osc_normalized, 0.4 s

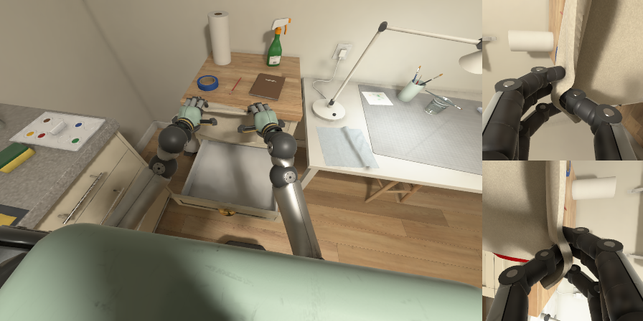R 618 25 969, 89 36 -26, 24 10 97, 1, tips 0 -7 144, 23 2 146, 0 12 149, -23 -7 142. L 616 239 966, 96 0 -26, -26 0 -96, 4, tips 0 2 143, 23 -6 144, 0 -20 147, -23 -3 143. Base. Head 8 56. Camera 124 11 1368, 55 8 -83, 14 -99 0

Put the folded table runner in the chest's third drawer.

[0.001, -0.003, -0.223, 0.000, 0.000, 0.000, 1.00, 0.000, 0.000, 0.000, 0.000, 0.000, 0.000, 0.000, 0.000, 0.000, 0.000, 0.000, 0.000, 0.002, 0.000, -0.225, 0.000, 0.000, 0.000, 1.00, 0.000, 0.000, 0.000, 0.000, 0.000, 0.000, 0.000, 0.000, 0.000, 0.000, 0.000, 0.000, 0.000, 0.000, 0.000, 0.000, 0.000]
